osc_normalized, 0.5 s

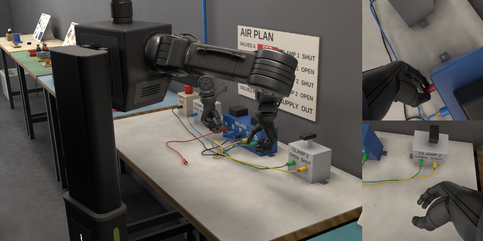R 313 -279 151, -27 61 -75, 62 -48 -62, 24, tips 13 21 105, 20 58 106, 6 58 105, -8 34 56, -18 33 50. L 551 96 49, -1 -70 -71, -4 -71 70, 7, tips 11 -29 104, 20 -49 106, 5 -48 105, -9 -36 47, -18 -35 43. Base. Camera -730 -1135 688, 62 71 -32, 74 -67 -5

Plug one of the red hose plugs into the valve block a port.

[-0.001, 0.002, 0.001, 0.000, 0.000, 0.000, 0.39, 0.000, 0.000, 0.000, 0.000, 0.000, 0.000, 0.000, 0.000, 0.000, 0.000, 0.000, 0.000, 0.000, 0.000, 0.000, 0.028, -0.012, 0.008, 0.000, 0.000, 0.000, 1.00, 0.000, 0.000, 0.000, 0.000, 0.000, 0.000, 0.000, 0.000, 0.000, 0.000, 0.000, 0.000, 0.000, 0.000, 0.000, 0.000, 0.000, 0.000]
